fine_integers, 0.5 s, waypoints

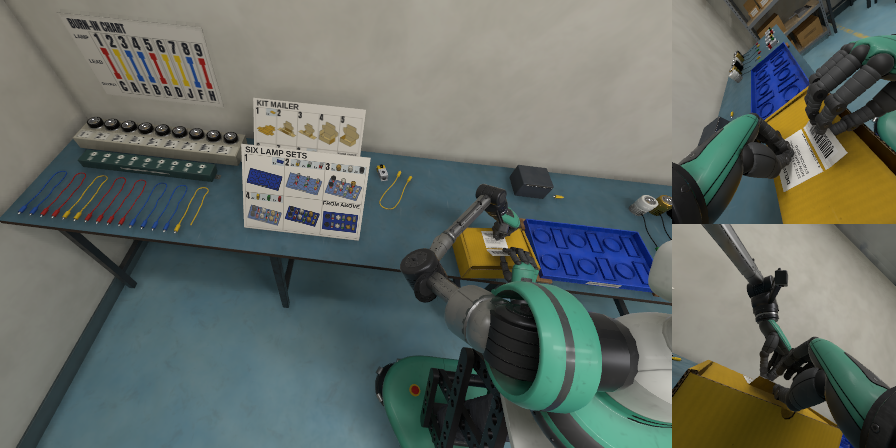R 404 -2 905, 92 6 -39, 39 -8 91, 14, tips 15 32 124, 21 61 125, 4 62 126, -13 62 122, -28 64 109. L 487 3 891, 0 -1 -100, -11 99 -1, 0, tips 14 -46 123, 22 -50 125, 5 -49 125, -12 -51 122, -28 -53 109. Base. Camera -142 527 1746, 58 2 -82, 10 -99 5
40397,-150,90471,15580,14900,10946,1447,1491,3203,12406,2119,6142,12526,419,6156,12551,-1289,6238,12156,-2783,6414,10948,48661,342,89085,1726,-31366,169,0,1418,-4580,12253,2158,-5031,12544,511,-4929,12454,-1228,-5115,12176,-2781,-5258,10895,0,0,0

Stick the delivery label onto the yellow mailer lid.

39821,-412,90671,15590,14909,10936,1476,1474,3203,12401,2160,6132,12564,421,6151,12553,-1292,6243,12153,-2705,6390,10945,48916,619,88452,1888,-31283,-93,0,1889,-7020,10975,1927,-3371,11759,464,-4291,12112,-1228,-5138,12175,-2772,-5254,10895,14,-28,1
